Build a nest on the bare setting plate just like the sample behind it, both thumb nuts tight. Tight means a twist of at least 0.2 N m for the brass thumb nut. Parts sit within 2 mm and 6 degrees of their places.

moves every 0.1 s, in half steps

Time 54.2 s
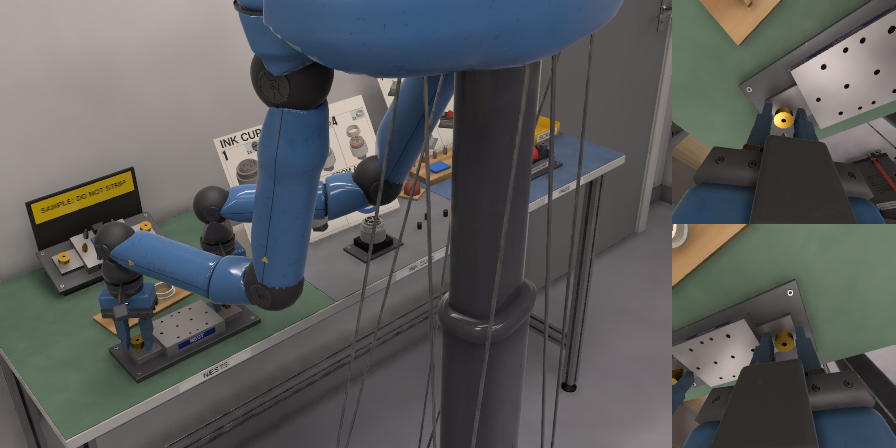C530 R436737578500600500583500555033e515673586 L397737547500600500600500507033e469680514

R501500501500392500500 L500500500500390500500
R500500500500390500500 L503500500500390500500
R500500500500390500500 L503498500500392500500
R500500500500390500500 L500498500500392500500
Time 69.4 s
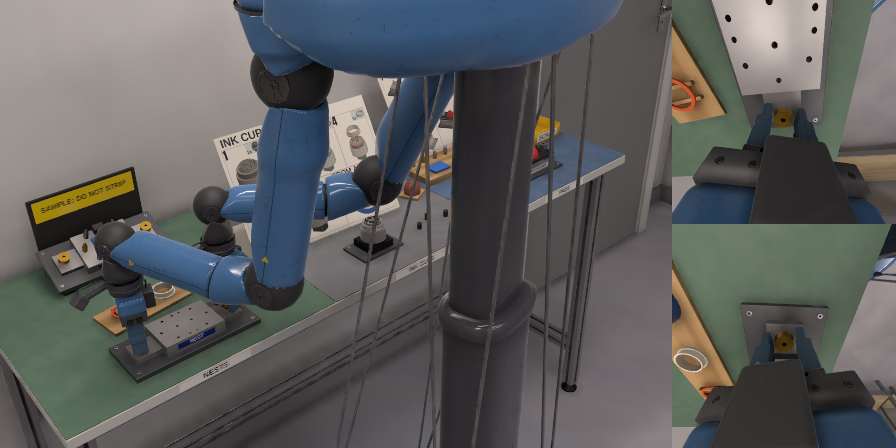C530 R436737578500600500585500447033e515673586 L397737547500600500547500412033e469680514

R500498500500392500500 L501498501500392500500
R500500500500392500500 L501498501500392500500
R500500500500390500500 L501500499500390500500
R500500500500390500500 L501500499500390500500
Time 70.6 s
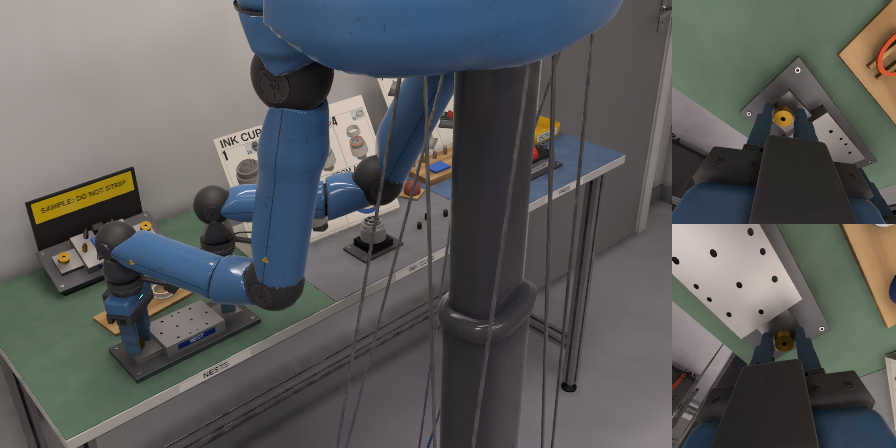C530 R436737578500600499464500593033e515673586 L397737547500600499514501599033e470680514

R500500500501390501500 L500498500501390501500
R500498500501392501500 L501498499501390499500
R500498500500390500500 L500500500501390499500
R500500500500390500500 L500500500500392500500
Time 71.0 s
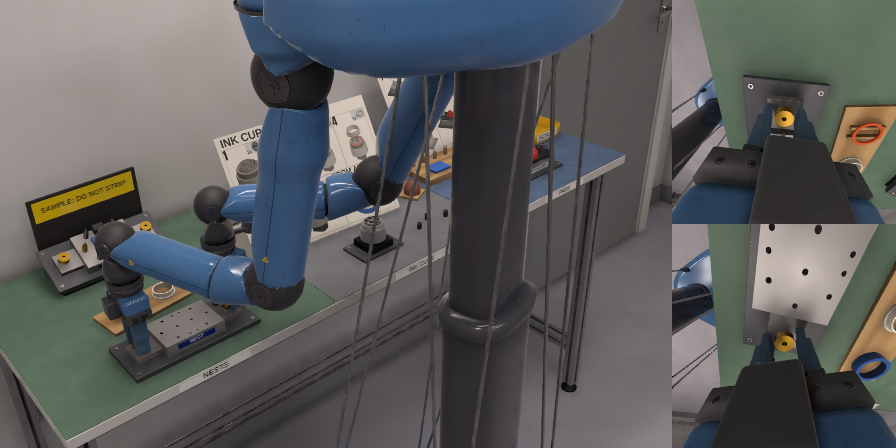C530 R436737578500600500406500535033e515673586 L397737547500600500436500577033e469680514

R500500500500392500500 L500500500500392500500
R500500500500392500500 L500500500500390500500
R500498500501390501500 L500498500500390500500
R500498500501390501500 L501498501500392500500
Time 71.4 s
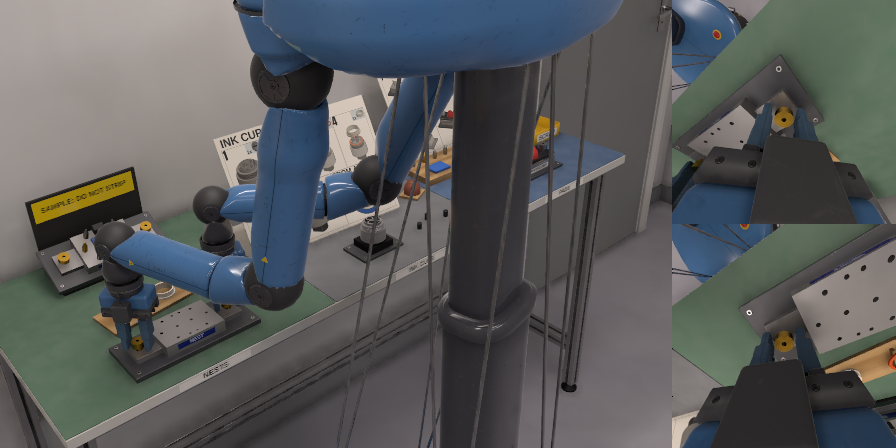C530 R435737579500600500411500454033e515673586 L397737547500600500400500504033e469680514

R501500499500390500500 L501500501501390501500
R501500499500392500500 L500500500500390500500
R501500501500398500500 L501498499500398500500
R501500501500430500500 L500498500500430500500
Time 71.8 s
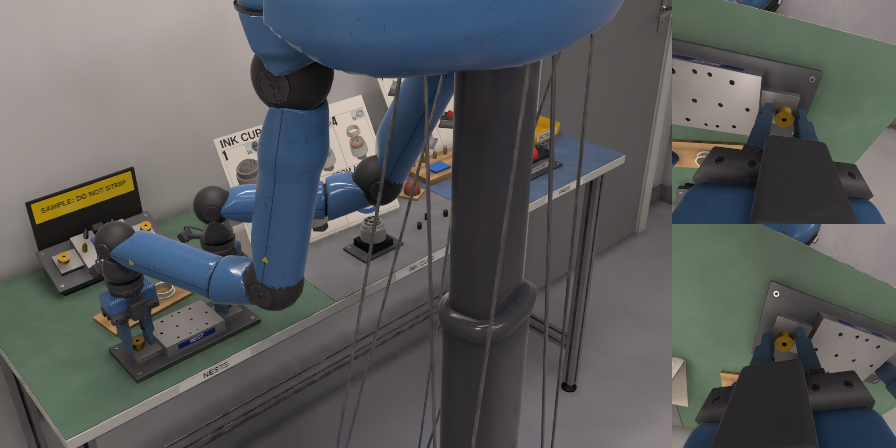C530 R436737578500600500473500404033e515673586 L397737547500600500429500430033e470680514

R500500500500468500500 L500500500500468500500
R500498500500488500500 L500500500500490500500
hold
R500500500 L500500500500500500500
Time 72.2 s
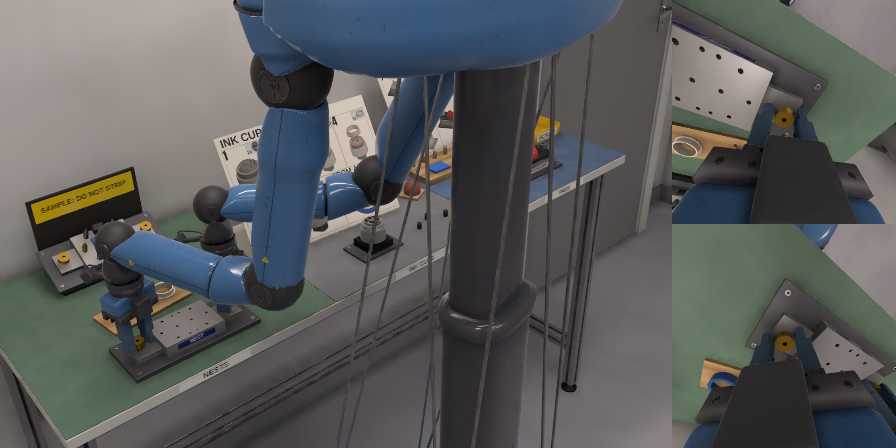C530 R436737579500600500488500401033e515673586 L397737547500600500440500420033e470680514

R500500500500502500467 L500500500500500500467
hold
hold
hold
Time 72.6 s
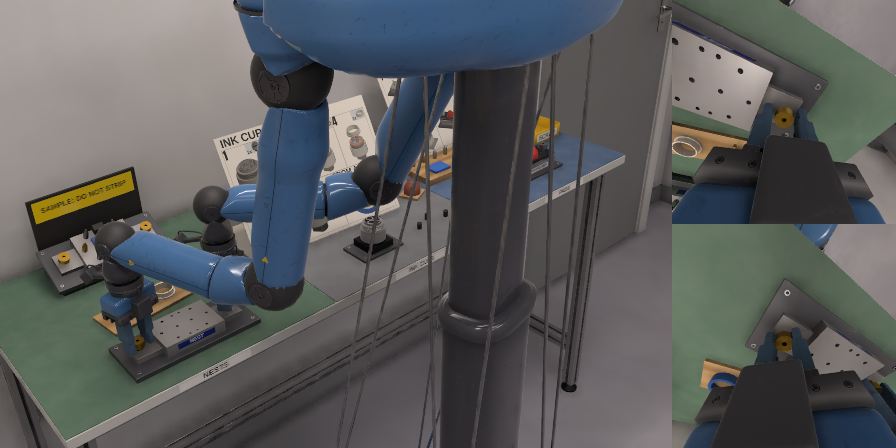C530 R436737578500600500487500401024e515673586 L397737547500600500440500420032e469680514

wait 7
R501500501
hold
hold
R501500501500546500500 L501498501500546500500
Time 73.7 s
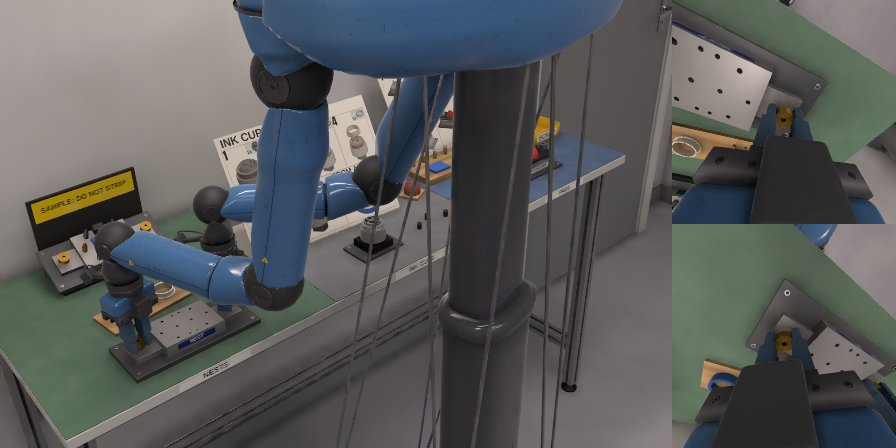C530 R436737578500600500483500402023e515673586 L397737547500600500436500423023e469680514

R501500501500592500500 L501498501500592500500
R501500501500608500500 L501498501500608500500
R501498501500608500500 L501498501500610500500
R501498501500608500500 L501498501500610500500
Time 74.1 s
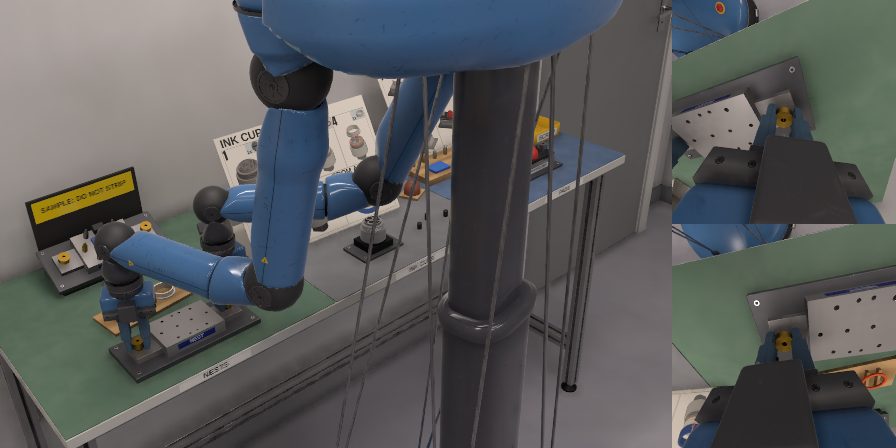C530 R436737578500600500416500445023e515673586 L397737547500600500400500494023e470680514

R501498501500610500500 L501498501500610500500
R501498501500610500500 L503498500500608500500
R501498501500610500500 L503498500500608500500
R501498501500610500500 L503498500500610500500
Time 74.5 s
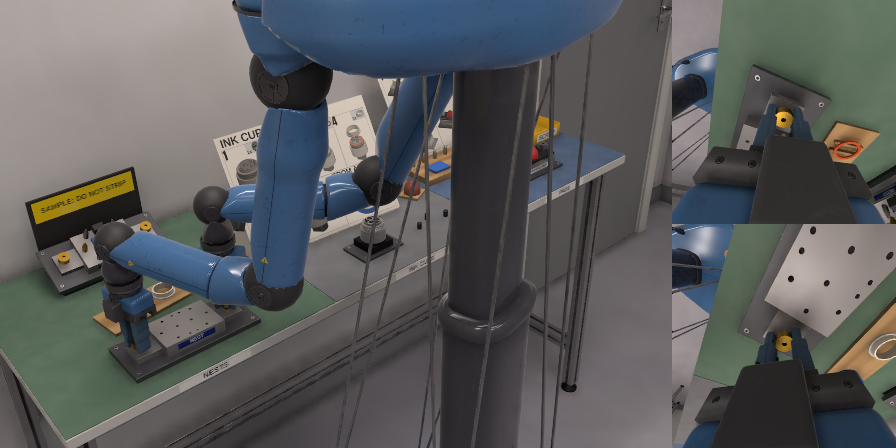C530 R436737578500600500403500526023e515673586 L397737547500600500429500570023e469680514

R501498501500608500500 L503498500500610500500
R501498501500608500500 L503498500499608501500
R501498501500610500500 L503498500499610501500
R501498501500610500500 L503498500500610500500
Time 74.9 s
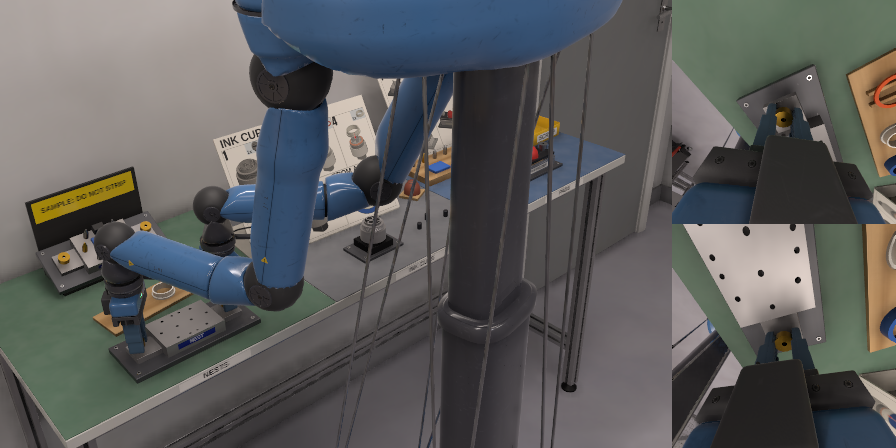C530 R436737578500600500445500584023e515673586 L397737547500600500494500600023e470680514

R501498501500610500500 L503498500500610500500
R501498501500608500500 L503498500500608500500
R501498501500608500500 L503498500500608500500
R501498501500610500500 L503498500500610500500
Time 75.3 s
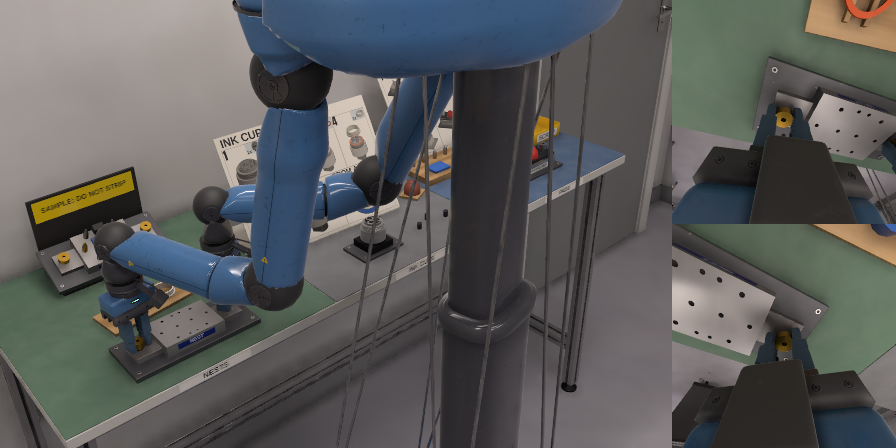C530 R436737578500600500535500594023e515673586 L397737547500600500577500564023e469680514

R501498501500610500500 L503498500500610500500
R501498501500610500500 L503498500500610500500
R501498501500610500500 L503498500499610501500
R501498501500610500500 L503498500499608501500
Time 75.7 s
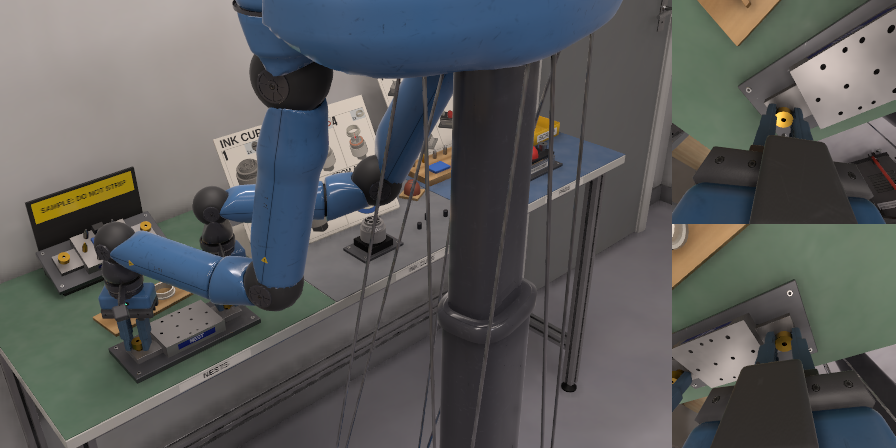C530 R436737578500600500593500536023e515673586 L397737547500600500599500486023e469680514

R501498501500610500500 L503498500500608500500
R501498501500608500500 L503498500500610500500
R501498501500608500500 L503498500500610500500
R501498501500610500500 L503498500500610500500
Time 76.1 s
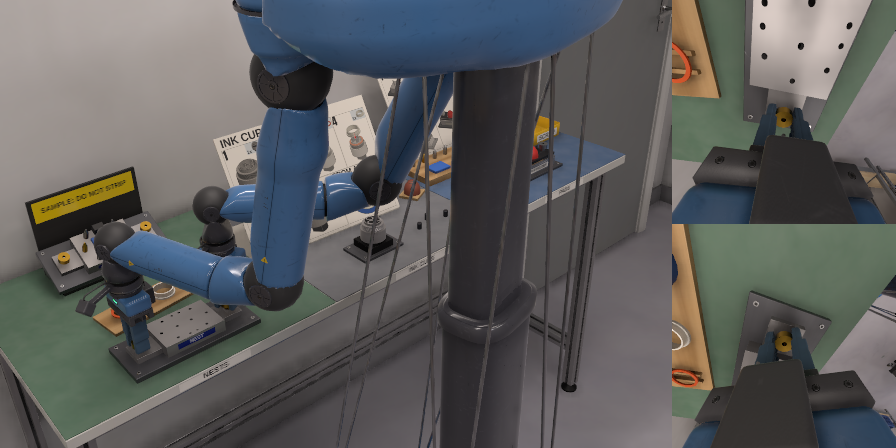C530 R436737578500600500589500455023e515673586 L397737547500600500556500417023e469680514

R501498501500604500500 L503498500500602500500
R501498501500570500500 L503498500500570500500
R501498501500532500510 L503496500500534500510
R501498501500512500500
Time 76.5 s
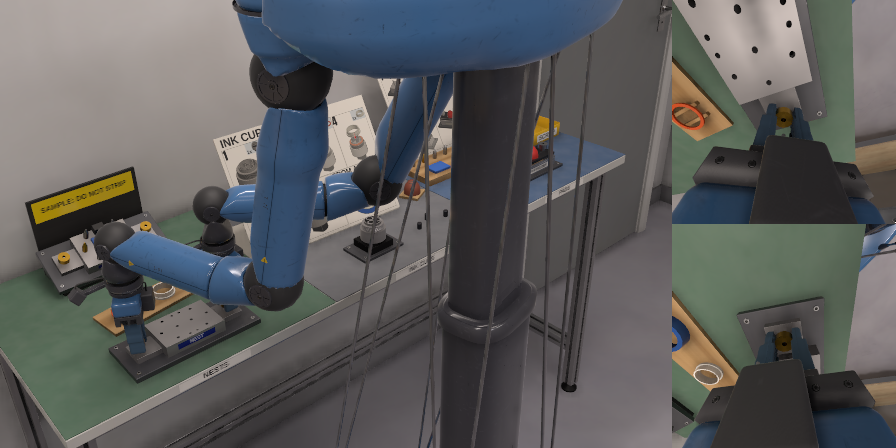C530 R436737578500600500562500421023e515673586 L397737547500600500514500401026e469680514

hold
hold
L500500500
hold
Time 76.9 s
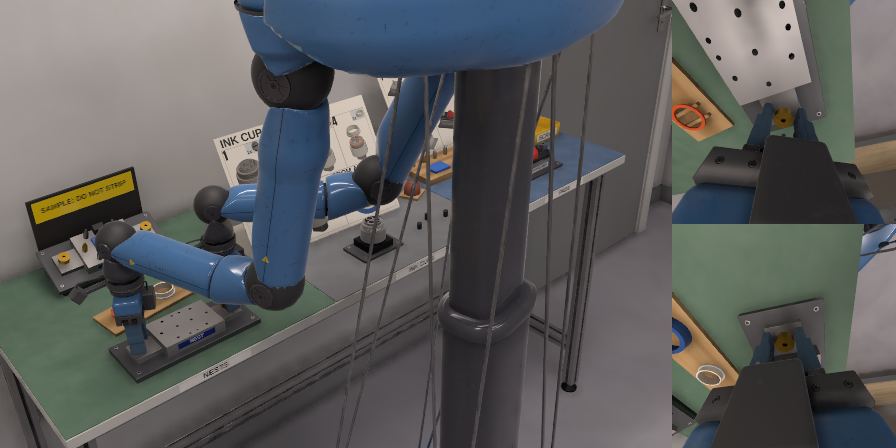C530 R436737579500600500561500421033e515673586 L397737547500600500515500401033e470680514

hold
hold
hold
R501498499500452500500 L500498500500454500500
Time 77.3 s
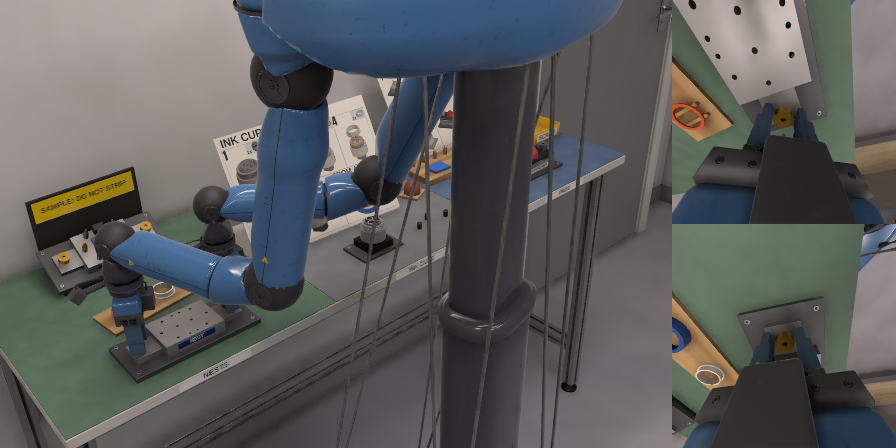C530 R436737579500600500561500421033e515673586 L397737547500600500515500401033e469680514

R501498499500406500500 L500498500500408500500
R500500500500392500500 L500500500500392500500
R500500500500392500500 L500500500500392500500
R500500500500392500500 L500500500500392500500
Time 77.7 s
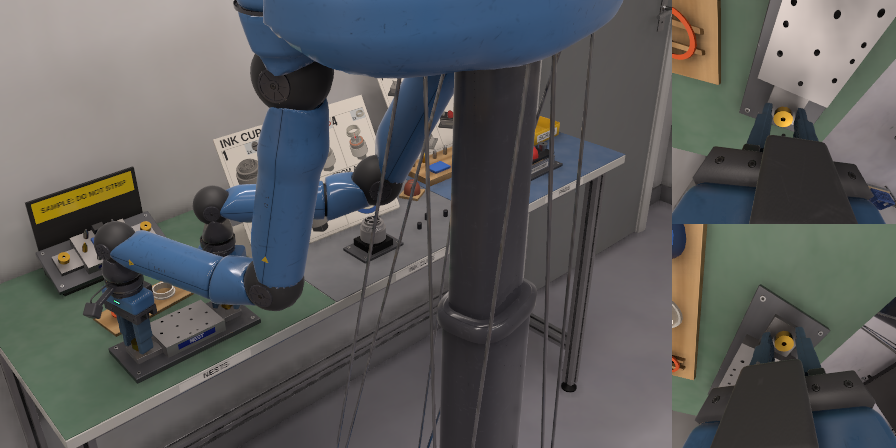C530 R436737579500600500600500496033e515673586 L397737547500600500585500447033e469680514

R500500500500390500500 L501500501500390500500
R501500501500390500500 L501500501500390500500
R501498501500392500500 L500498500500392500500
R500498500500392500500 L501498499500392500500
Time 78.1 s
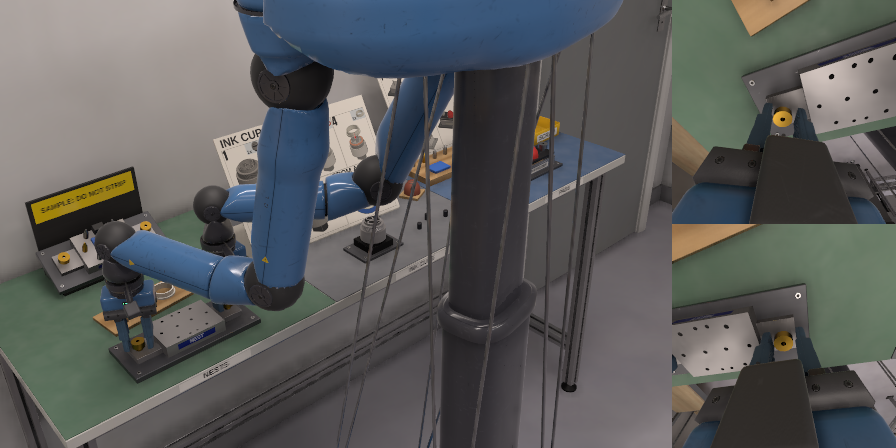C530 R436737579500600500570500571033e515673586 L397737547500600500596500527033e470680514

R500500500500390500500 L500500500500390500500
R501500499500390500500 L500500500500390500500
R501500499500390500500 L500500500500390500500
R500500500500392500500 L500500500500392500500
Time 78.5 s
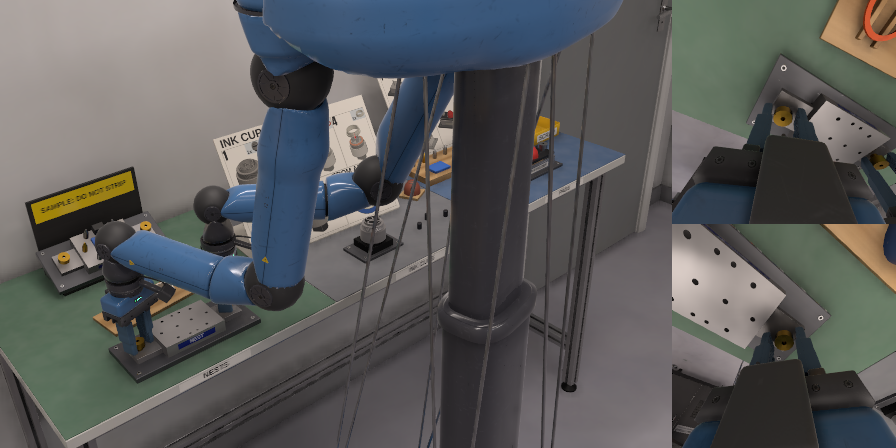C530 R436737579500600500494500600033e515673586 L397737547500600500544500590033e470680514

R500500500500392500500 L500498500500392500500
R500498500500390500500 L500498500500390500500
R500498500500390500500 L500500500501390501500
R500500500500392500500 L501500499501392501500
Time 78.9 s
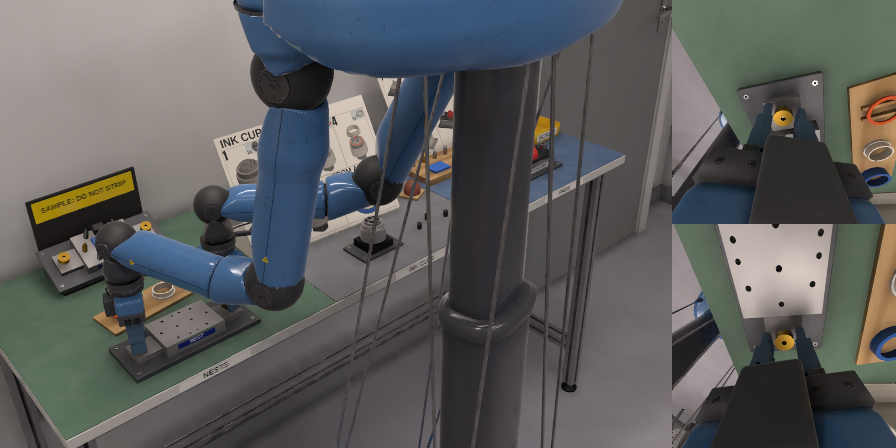C530 R436737579500600500422500562033e515673586 L397737547499600500463500593033e470680514

R500500500500392500500 L501500499500392500500
R500500500501390501500 L500500500501390499500
R500500500501390501500 L500498500500390500500
R500500500500392500500 L500498500500392500500
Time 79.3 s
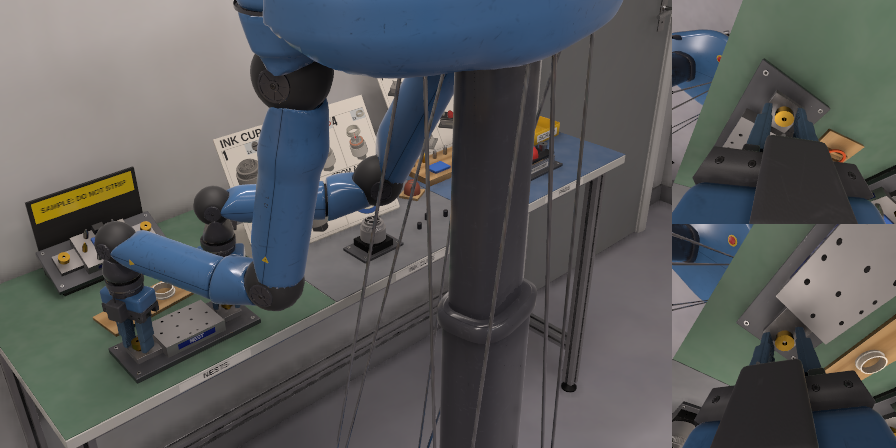C530 R436737579500600500400500494033e515673586 L397737547500600500410500544033e470680514

R500498500500392500500 L501500501501390501500
R501498501500390500500 L500500500501390501500
R503500500500390500500 L500498500500392500500
R501500499500390500500 L500498500500392500500
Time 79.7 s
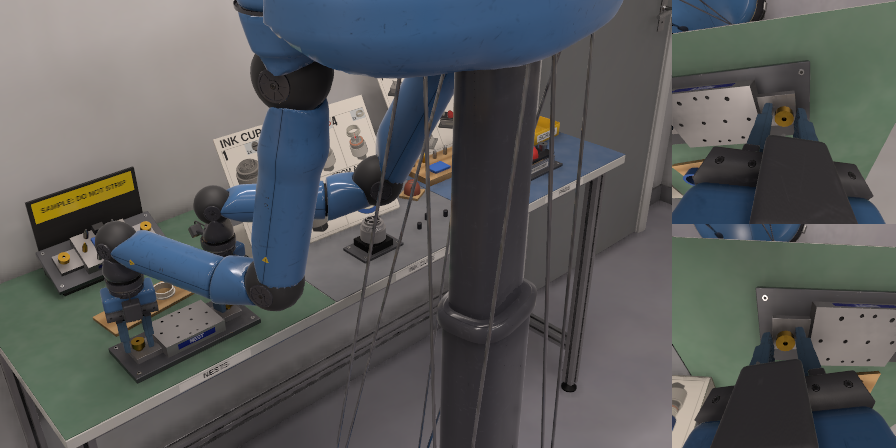C530 R436737579500600500446500416033e515673586 L397737547500600500411500454033e470680514

R500500500500398500500 L500500500500398500500
R500500500500432500500 L500500500500430500500
R500498500500468500500 L500500500500466500500
R500498500500488500500 L501500499500488500500
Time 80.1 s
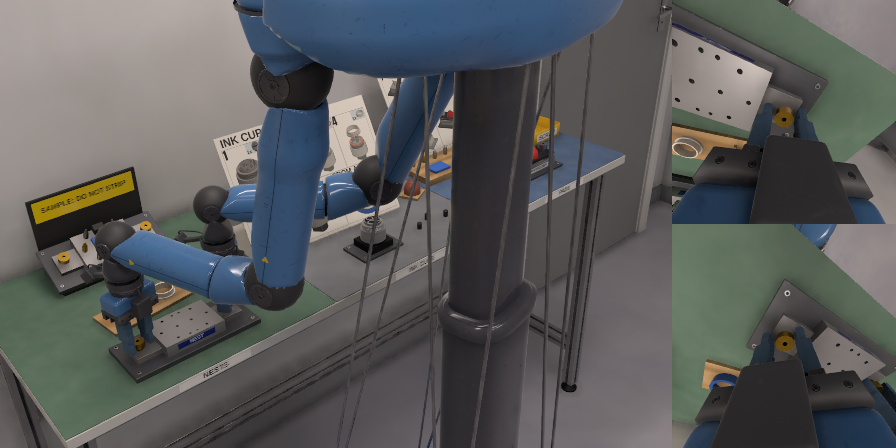C530 R436737579500600500487500401033e515673586 L397737547500600500440500420033e470680514

hold
hold
R500500500500500500467 L501498501500500500467
hold
L500500500
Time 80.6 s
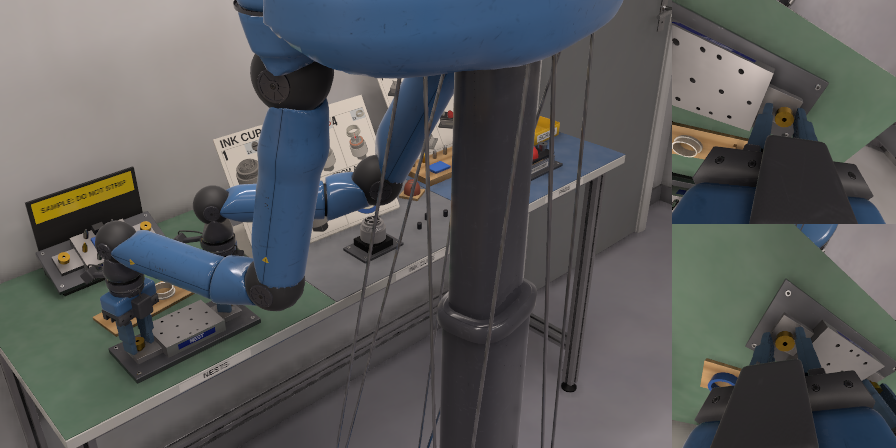C530 R436737579500600500488500401033e515673586 L397737547500600500441499420025e470680514

hold
hold
hold
hold
hold
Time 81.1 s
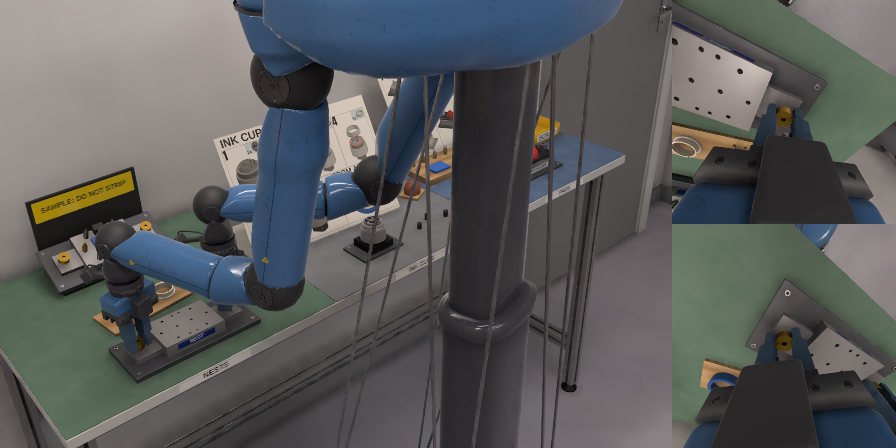C530 R436737578500600500488500401023e515673586 L397737547500600500440499420023e470680514

R501500501500544500500 L501500501500546500500
R501500501500588500500 L501500501500590500500
R501500501500604500500 L501500501500602500500
R501500501500604500500 L501500501500604500500
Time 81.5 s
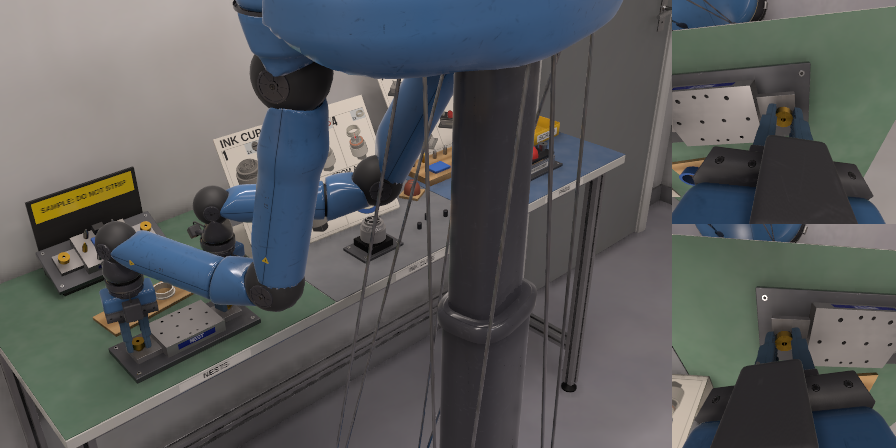C530 R436737578500600500431500427023e515673586 L397737547499600500405499470023e470680514

R501500501500604500500 L501500501500606500500
R501498501500604500500 L501500501500606500500
R501498501500602500500 L503500503500604500500
R501498501500604500500 L503500503500604500500
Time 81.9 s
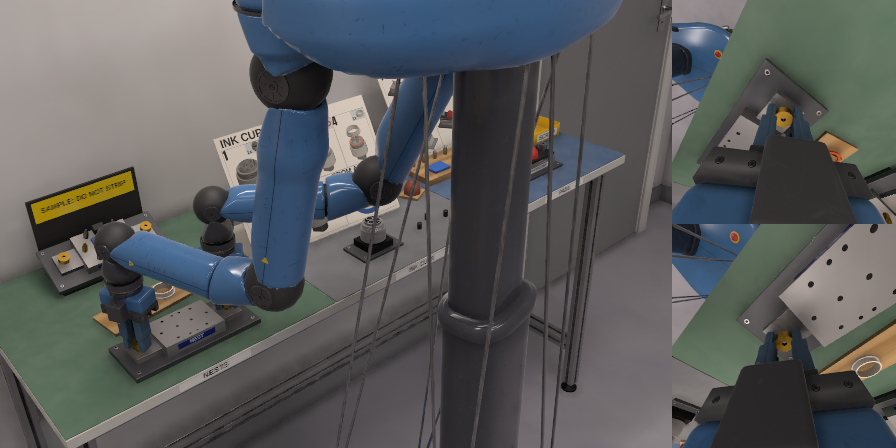C530 R436737578500600500400500498023e515673586 L396737547500600500412499548023e470680514

R501498501500604500500 L503500503500604500500
R501498501500604500500 L503500503500604500500
R501498501500604500500 L504500501499604501500
R501498501500604500500 L504500501499604501500
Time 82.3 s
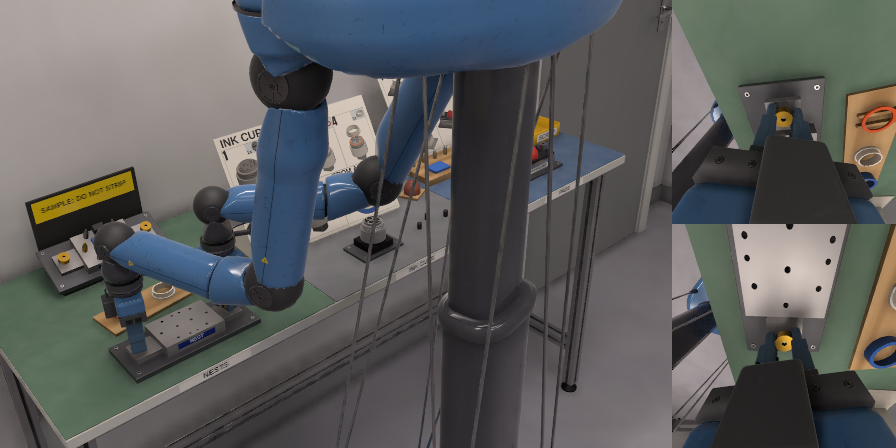C530 R435737578500600500428500570023e515673586 L396737547499600500472500596023e470680514

R501498501500604500500 L504500501500606500500
R501498501500604500500 L504500501499606499500
R501498501500604500500 L504500501499604501500
R501498501500604500500 L504500501499604501500
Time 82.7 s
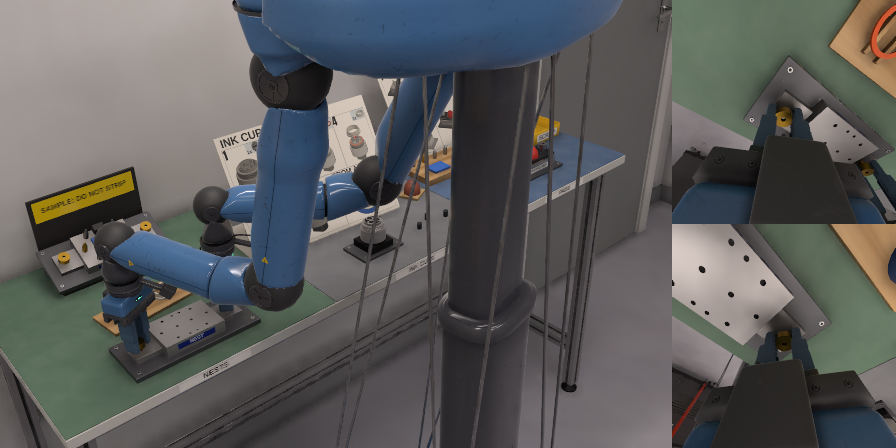C530 R435737578500600500500500600023e515673586 L396737547499600501550500587023e470680514

R501498501500604500500 L503500500497604500500
R501498501500602500500 L504500498497604500500
R503498500500602500500 L504500498497604500500
R503498500500604500500 L504500498497604500500
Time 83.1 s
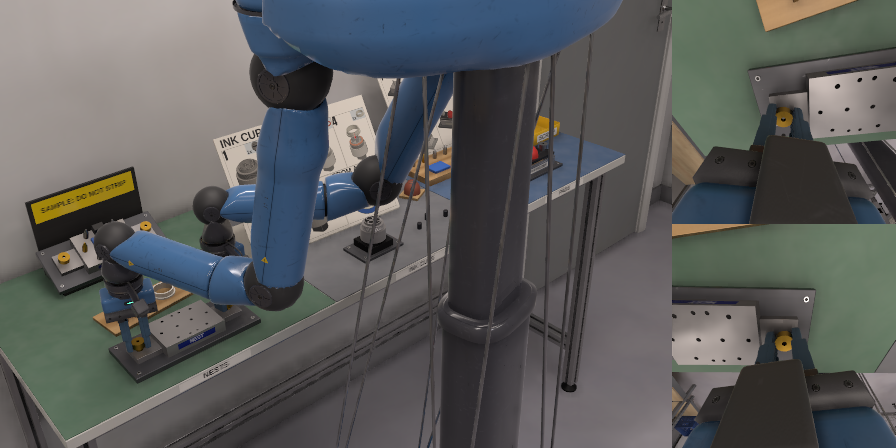C530 R435737579500600500564500577023e515673586 L397737548500600501594500534023e470680514

R503498500500604500500 L503500500499604501500
R503498500500604500500 L503498500499604501500
R503498500499604501500 L501498499499604501500
R503498500499598501500 L501498499499598501500
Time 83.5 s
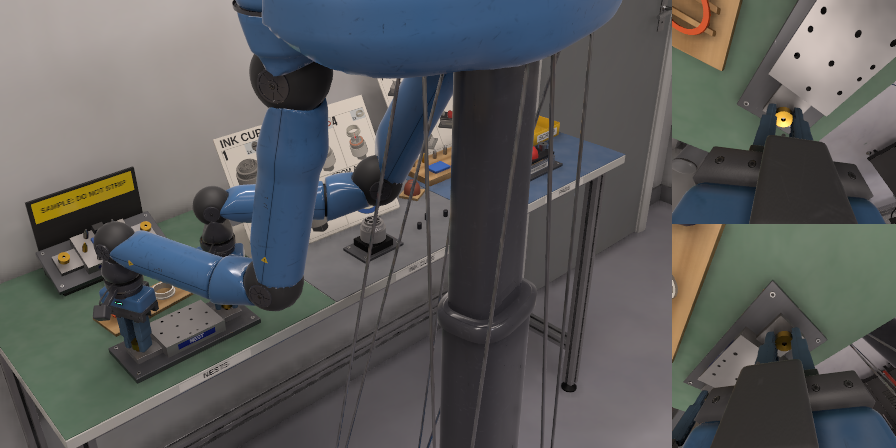C530 R436737579500600500600500500023e515673586 L397737547500600500586500449023e469680514

R501498501500568500500 L501498499499568501500
R501498501500536500500 L501498499499536501500
L501498499500516500500
hold
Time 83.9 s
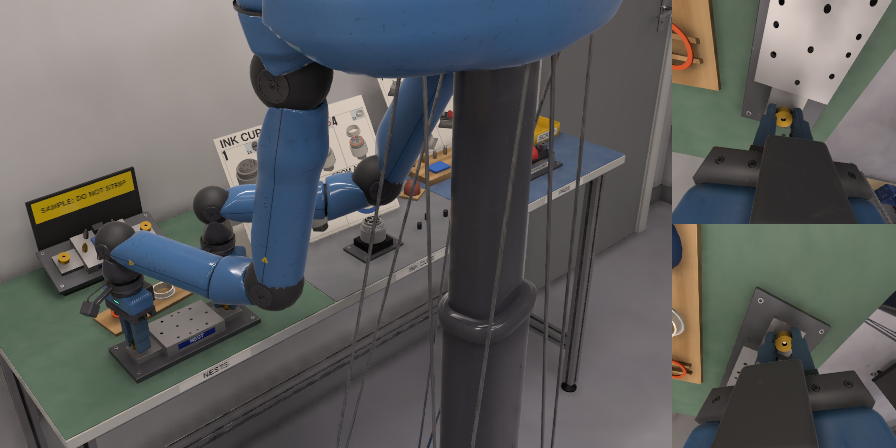C530 R436737579500600500597500478023e515673586 L397737547500600500573500431023e470680514

hold
R503498500500504500513 L501498499500504500513
hold
hold
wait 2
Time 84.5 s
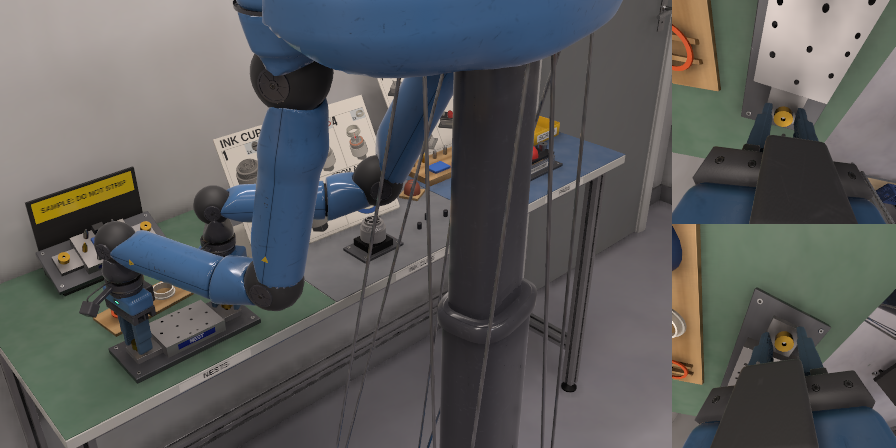C530 R436737579500600500597500476036e515673586 L397737547500600500572500431036e470680514

L501500501
R499486499 L501488501
R499460499 L500462500
R503436503500500500488 L503438503500500500534
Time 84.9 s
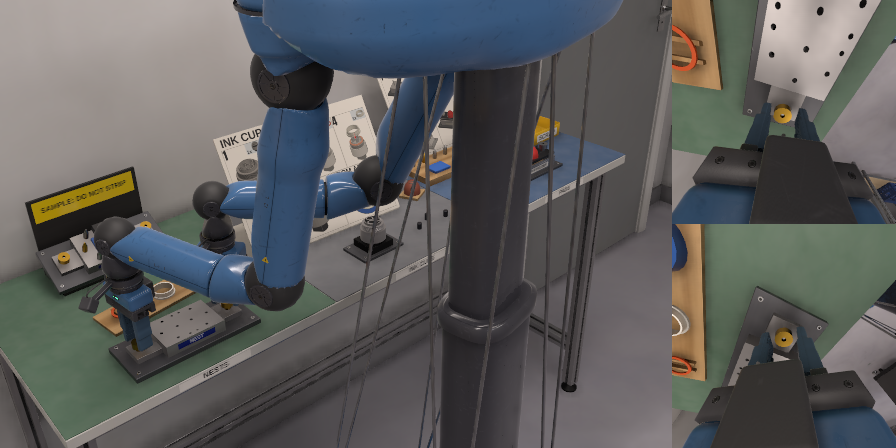C530 R436733579500600500597500476036e516673586 L397733547500600500571500430036e470680514

R515420508 L512420505
R534428517500490500500 L532428510500492500500
R555458528500476500500 L558456519500478500500
R576484538501466499500 L581482529500468500500
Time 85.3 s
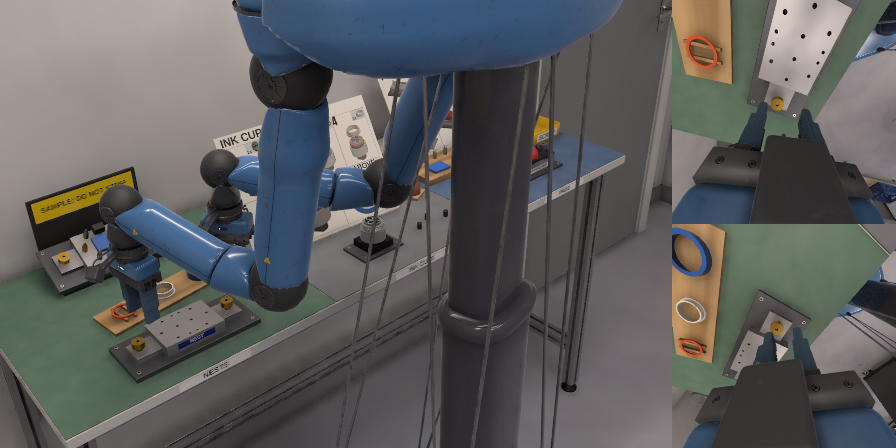C530 R442719582499600500599501484024e522676587 L404719550499600500577501436053e473681514

R585496543501462499500 L591494533500464500500
R588500546500464500500 L595500534501464499500
R588502546500464500500 L595502534501466499500
R588502546501464499500 L595502534500466497500
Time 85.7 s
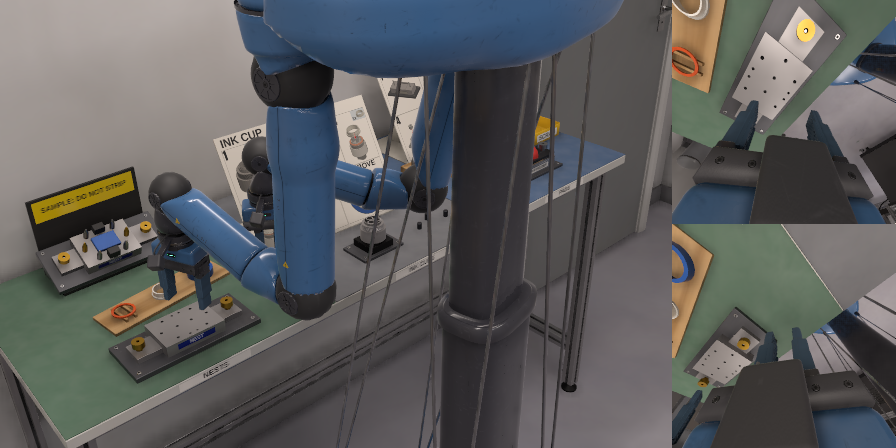C530 R459719591499600500600501509024e539680590 L422719557499600500590501456070e483682508

R588500546501464499500 L595500534500464497500
R586500545501462499500 L595500534501464499500
R588502546501462499500 L597502536501464499500
R588502546501464499500 L590502532501468499500
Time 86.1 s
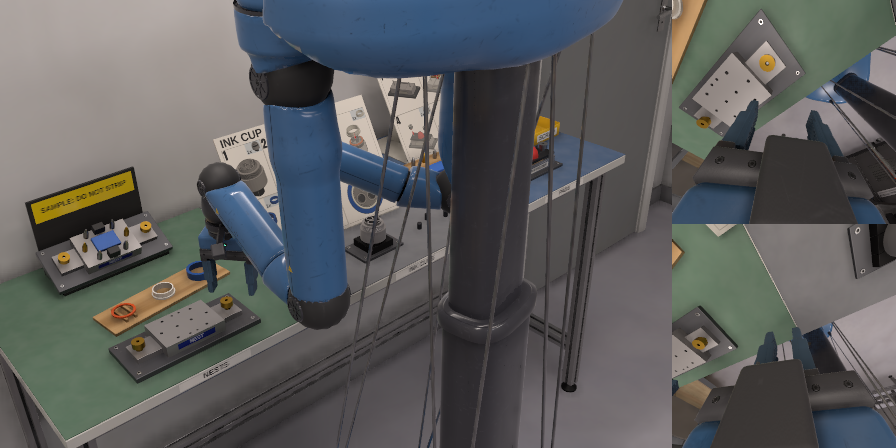C530 R481719603499600500592501540024e557682589 L445719565499600500599501484070e488681501

R588500546501464499500 L578500527501472499500
R586500548501464499500 L555502520501456499500
R585502546501464499500 L523502510501422499500
R582502544501466499500 L504502504501400499500
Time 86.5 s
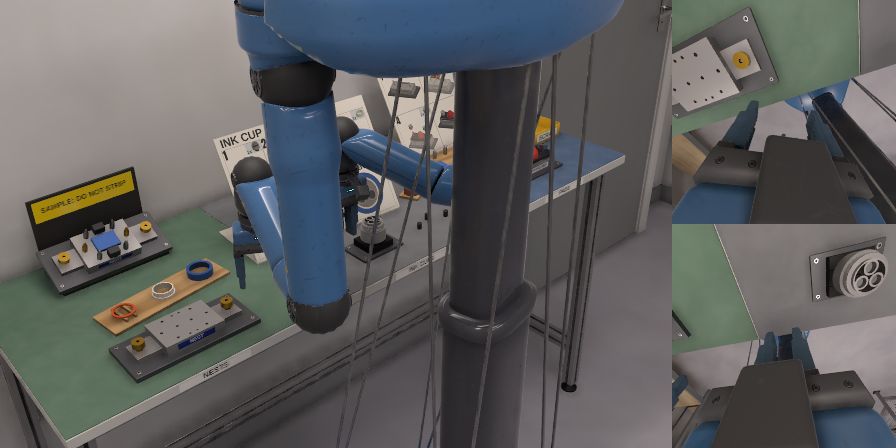C530 R500719613499600500577501564024e571680582 L457719570499600500597501523070e488681499

R574500540501468499500 L500500500501394499500
R554500530501478499500 L500500500501420499500
R525502514501490499500 L500500500500462500500
hold
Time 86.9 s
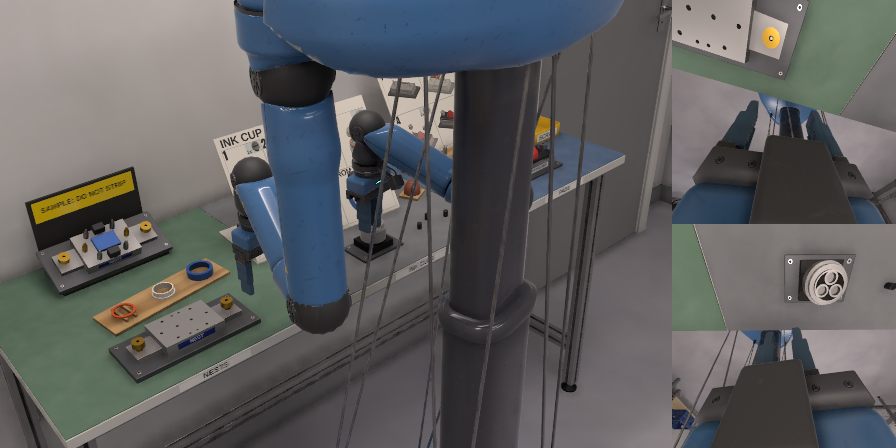C530 R512719619499600500565501576024e575678574 L457719570499600500569500572070e488681499

hold
hold
hold
hold
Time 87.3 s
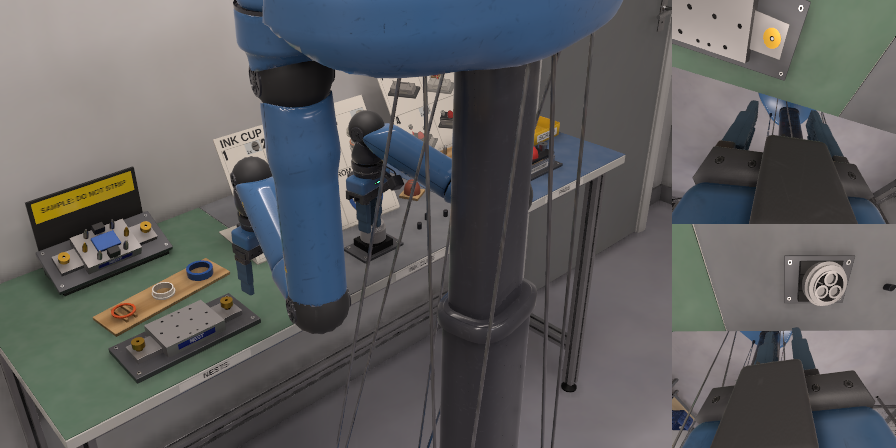C530 R511719620500600500565500576024e575678575 L457719570499600500569500572070e488681499

B501496499
B502490498
B503483497
B504477496
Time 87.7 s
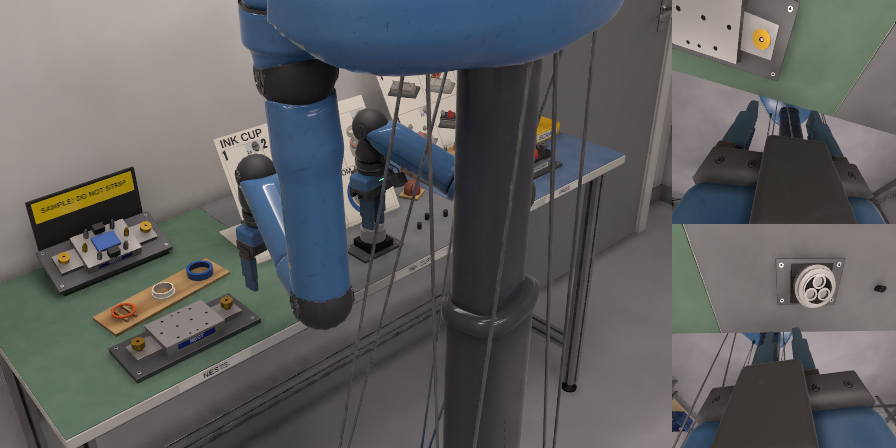C530 R513719622500600500566500575024e577678578 L459719573500600500570500572070e490681503

B505471494
B506465493
B508459492
B509454491
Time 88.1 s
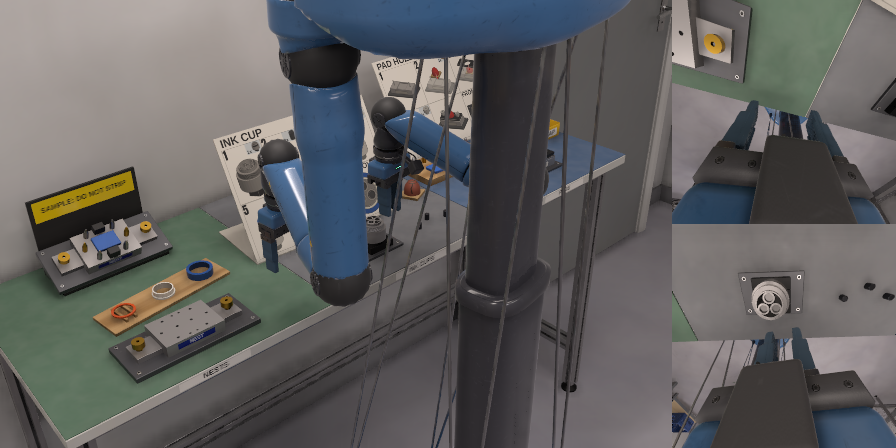C530 R525719639500600500568500574024e586678590 L469719591499600500571500570070e497681517

R501500501 B509450490
B509446489
B510443488
B511440488
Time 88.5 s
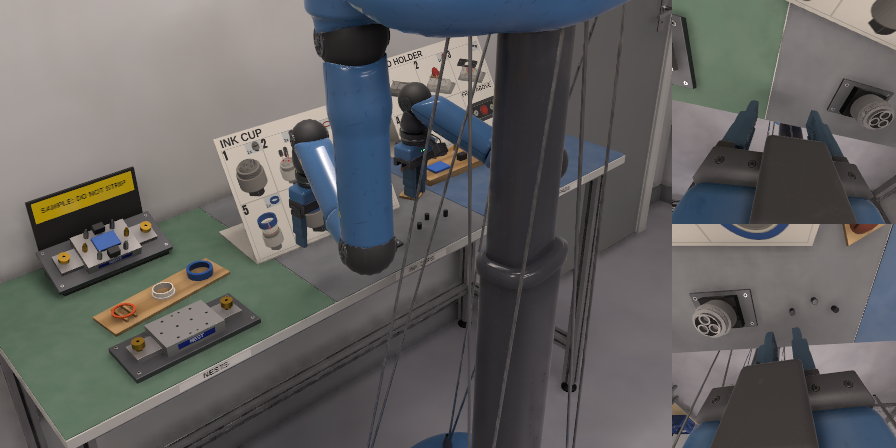C530 R542719661500600500570500571024e600678609 L484719615499600500574500568070e509681539

B511438488
B511436487
B512436487
B512436487
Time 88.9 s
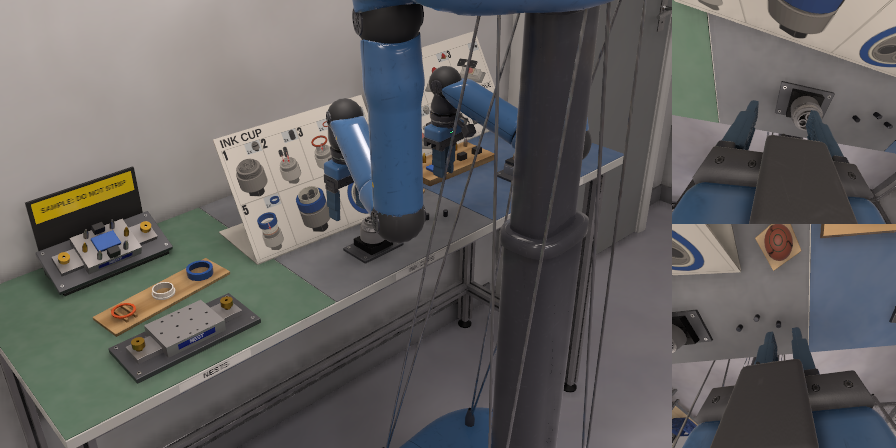C530 R559719682500600500573500569024e618678631 L500719638499600500576500565070e523681564

B511437488
B511439488
B511442488
B510444489
